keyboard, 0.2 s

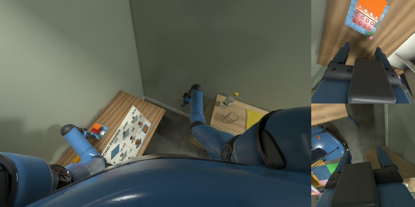R 260 814 516, -18 98 10, 47 0 88, 78. L -539 865 215, 1 100 6, 100 -1 -10, 78. Base. Camera 1750, 0 85 53, 100 0 0

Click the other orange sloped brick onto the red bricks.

L> a3 f6 s36 k1 q6
